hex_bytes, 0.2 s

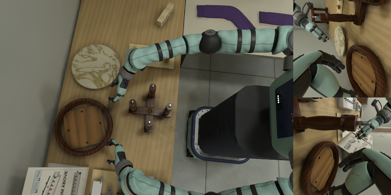R -135 899 257, -67 74 1, -1 0 -100, 46, tips 13 10 105, 18 68 106, 3 68 105. L -136 899 -1, -67 74 0, -1 0 -100, 52, tips 13 -7 105, 17 -72 105, 4 -72 105. Base. Camera 1841, 2 97 25, 100 -2 0

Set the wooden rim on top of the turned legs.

80C7FA7D88007F88016F48008008008008008008008008008077FC7DE80080080058C800800800800800800800800800880811800
